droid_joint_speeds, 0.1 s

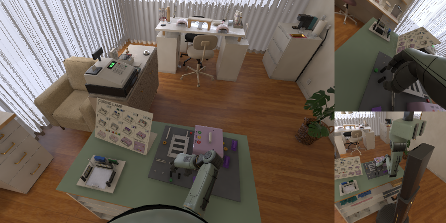R joints 39 8 88 41 -95 -88, 485 -150 96, 4 5 -100, 59 80 6, 40, tips 19 26 149, 31 86 150, 8 86 149, -13 48 80. Torso joints 838. Base. Camera 110 -13 990, 69 -11 -72, -16 -99 0

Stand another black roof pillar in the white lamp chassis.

[-0.01, 0.02, -0.14, -0.01, 0.10, -0.07, 0.66, -0.001, 0.025, 0.001, -0.001, -0.012, 0.006, 0.000, -0.010, 0.000, 0.000, 0.000, 0.000, -0.001, 0.000, 0.000, 0.00]
